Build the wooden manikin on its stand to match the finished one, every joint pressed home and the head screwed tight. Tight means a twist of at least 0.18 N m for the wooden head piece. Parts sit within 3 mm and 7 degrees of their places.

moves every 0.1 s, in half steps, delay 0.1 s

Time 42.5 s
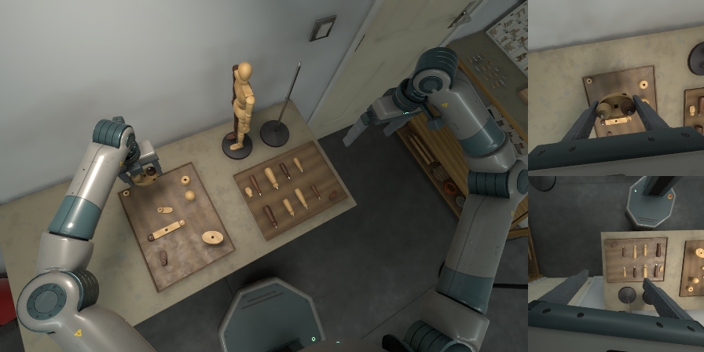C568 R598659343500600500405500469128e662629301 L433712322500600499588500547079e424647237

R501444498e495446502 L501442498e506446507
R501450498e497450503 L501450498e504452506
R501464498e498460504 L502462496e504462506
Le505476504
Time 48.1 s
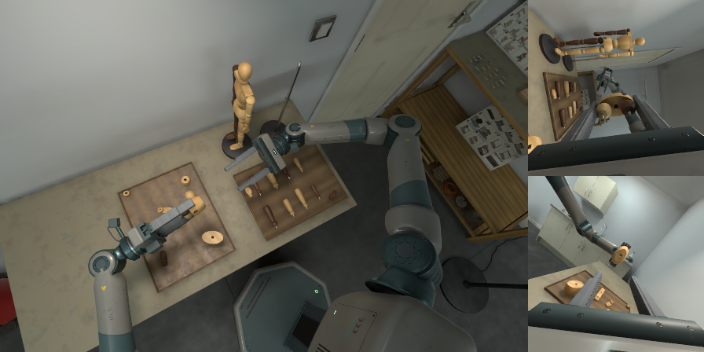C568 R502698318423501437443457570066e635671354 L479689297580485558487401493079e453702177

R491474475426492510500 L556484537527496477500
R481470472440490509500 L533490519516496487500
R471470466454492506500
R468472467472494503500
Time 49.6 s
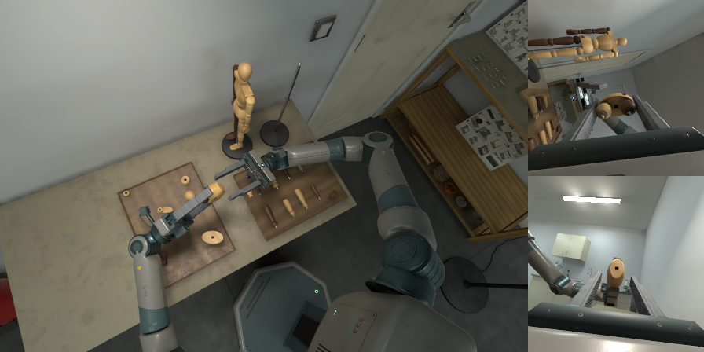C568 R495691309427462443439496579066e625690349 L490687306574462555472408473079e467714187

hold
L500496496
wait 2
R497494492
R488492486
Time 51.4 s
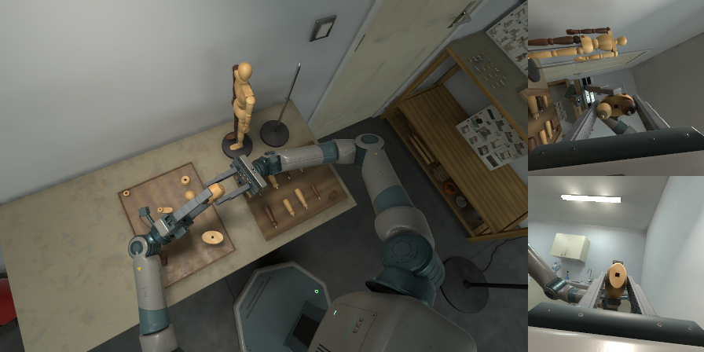C568 R487687302427462443439496579046e619693349 L490687305574462555472408473079e467714187

R500498496500498500490
R502498496500500500490
R502498496500500500490
hold
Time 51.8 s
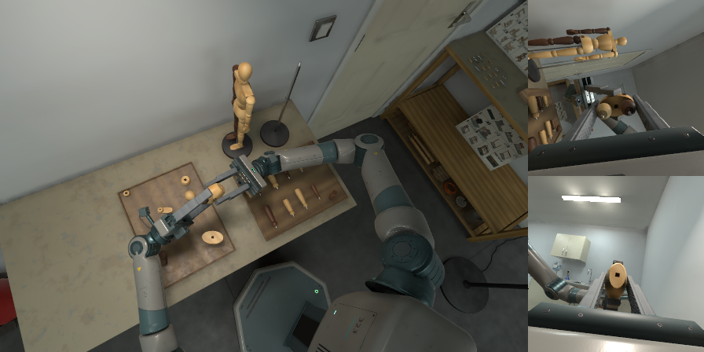C568 R487687302428462442439496579046e618693349 L490687305574462555472408473079e466714187

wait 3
L501498498500500500515
hold
hold
L502498496
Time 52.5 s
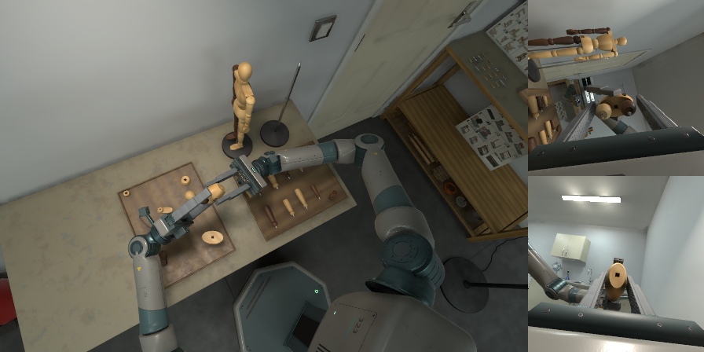C568 R487687302428462442439496579046e618693349 L490687306574462555472408473094e466714187

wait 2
R507494503 L491500490
R518488510501500498500 L482506481
R535472526502500494500 L462516466
R548454540505502487500 L445526451501500503500
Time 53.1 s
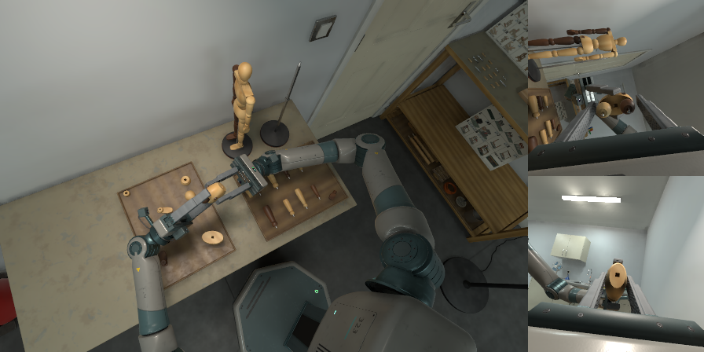C568 R488686303428462442439496579046e620692349 L489687305574462555472408473094e466714186

R555432556509502480500e570388530 L427532432502500512500
R557418566510502472500e577364528 L418532417504498521500
R556408574511502468500e578356520 L417528404504498532500
R554406582513502464500 L420524396504498541500
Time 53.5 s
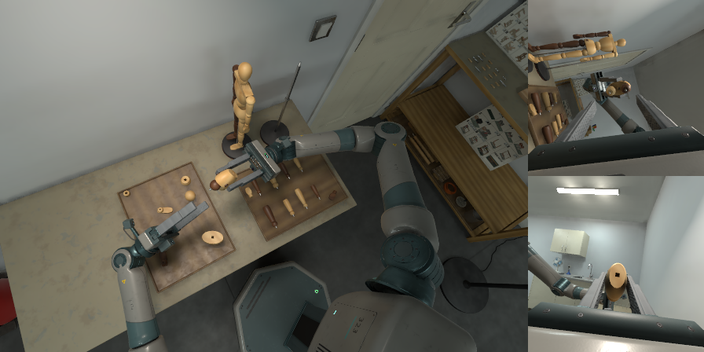C568 R496677312424472442439499580046e631676354 L478692295576465555477407473094e462713180

R551404585512502466500 L426518393505502550500
R547408588514502467500 L430514390505504554500
R545410589514502467500 L430510388505506559500
R541412592514502467500 L430508383505510561500
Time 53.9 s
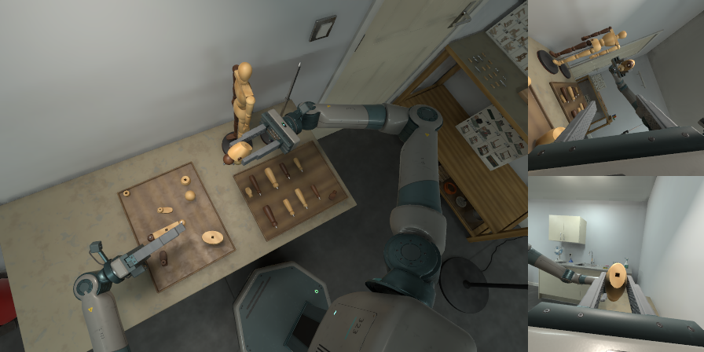C568 R504662326420493441441505580046e642655354 L466696278582485555503405470094e453705166

R542414596514502467500 L429508381504514562500
R541416598513502469500 L430506379502518562500
R546418600515502469500 L436508379501520559500
R551418600515502469500 L445510383500520552500
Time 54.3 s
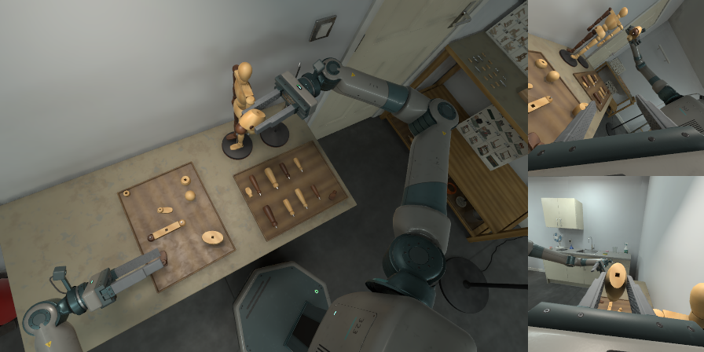C568 R511647343420513441442509581046e645647354 L454698258586515550534412467094e445693154

R555422601517502470500 L459512402499518539500
R557426600519502471500 L475510426500514526500
R561432602519502471500e430464522 L488506458
R566440604521500470500e424456520 L496502479499504506500
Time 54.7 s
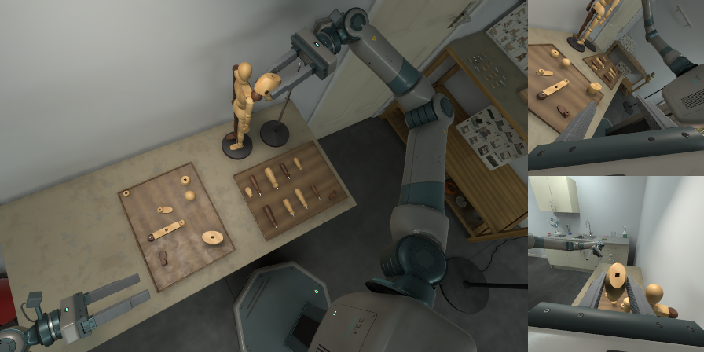C568 R520635361423533445445510583046e639644356 L446700241584536541552423463094e441684145

R574454603523500471500
R581468602526500470500
R587490598530502471500
R590510590531502472500
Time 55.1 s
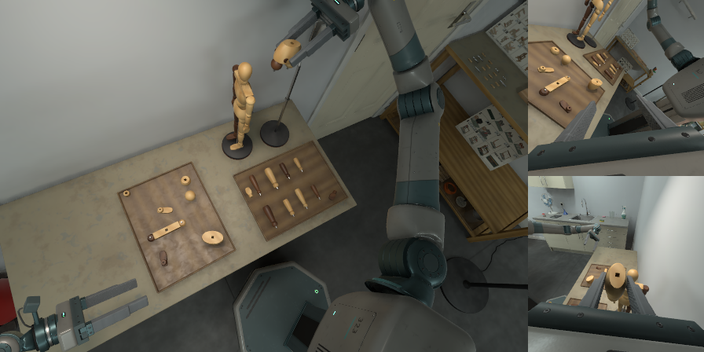C568 R532627380430552451447508584046e628636359 L446701239583539540553424463094e441684144

R579536570529502478500
R560552547523500482500 L501498498
R537552526
R518540510
